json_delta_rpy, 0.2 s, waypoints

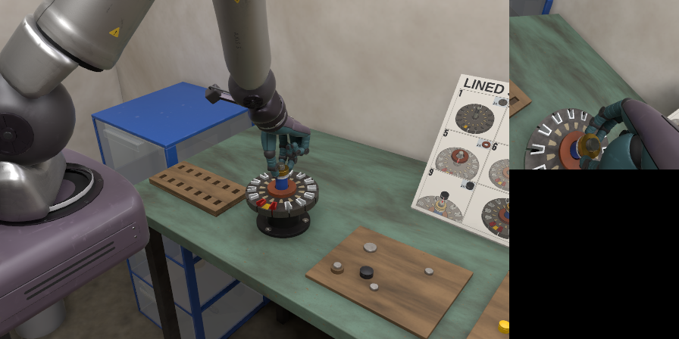R 506 -14 137, -3 -1 -100, 99 17 -3, 26, tips 16 28 124, 25 69 125, 6 69 125, -10 40 65, -21 39 58. Base. Camera -128 -538 592, 64 60 -48, 66 -75 -6

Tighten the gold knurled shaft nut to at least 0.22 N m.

{"arm": {"position": {"x": -16.4, "y": -1.0, "z": -0.9}, "rotation": {"roll": 0.0, "pitch": 0.6, "yaw": -2.5}, "grip": 0.10, "thumb": {"thumb_x": 3.0, "thumb_y": 34.0, "thumb_z": -14.0}, "index": {"index_x": -3.4, "index_y": -21.7, "index_z": -6.9}, "middle": {"middle_x": -0.8, "middle_y": -19.2, "middle_z": -7.6}, "ring": {"ring_x": 0.0, "ring_y": 0.0, "ring_z": -3.0}, "little": {"little_x": 1.0, "little_y": 0.0, "little_z": -3.0}}}
